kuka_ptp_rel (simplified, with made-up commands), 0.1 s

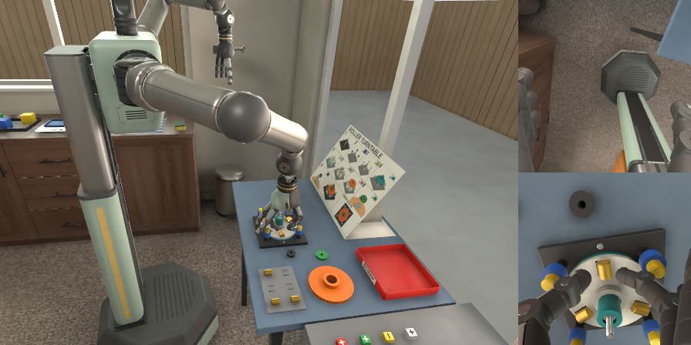R joints 91 63 -118 107 -64 -7 -33, 447 -369 69, 0 0 -100, -97 25 0, 23, tips 0 -22 144, 23 85 142, 0 19 146, -23 81 144. L joints 152 47 -129 123 -79 38 -115, 421 269 415, 0 0 -100, 0 -100 0, 126, tips 0 76 145, 23 -74 147, 0 -74 147, -23 -74 147. Torso joints 802. Base. Camera 91 -1064 696, 31 82 -48, 94 -34 4

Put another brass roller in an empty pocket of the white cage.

R: PTP_REL {A1 1.35, A2 1.42, A3 -1.33, A4 -0.02, A5 0.21, A6 0.44, A7 2.74}
R: GRIP(26.2)
R: SET_index({index_x 0.0, index_y 2.6, index_z -1.9})
R: SET_middle({middle_x 0.0, middle_y 1.1, middle_z 0.5})
R: SET_ring({ring_x 0.0, ring_y 2.1, ring_z -2.0})
L: PTP_REL {A1 0.01, A2 -0.04, A3 -0.02, A4 -0.12, A5 -0.04, A6 0.05, A7 -0.11}
